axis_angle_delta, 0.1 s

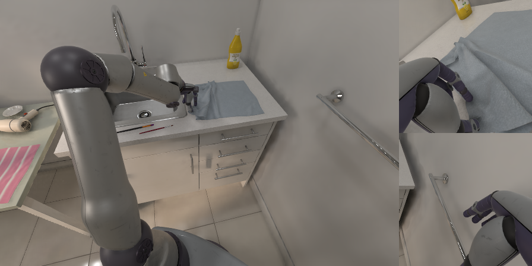R 395 -242 1225, 0 0 -100, 98 -20 0, 106, tips 16 -12 136, 28 115 137, 5 116 138, -18 116 134. L 575 344 933, 5 -14 -99, -97 -23 -2, 10, tips 17 -28 136, 25 -74 138, 5 -36 98, -11 -30 88. Head 27 49. Camera 40 35 1442, 59 30 -75, 45 -89 0

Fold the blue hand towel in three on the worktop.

left position: 0.0 0.0 -0.4; thumb: 0.0 0.0 0.1; index: -0.1 0.0 0.0; middle: 0.0 0.0 0.0; ring: 0.0 0.0 0.0
head: -0.1 0.0
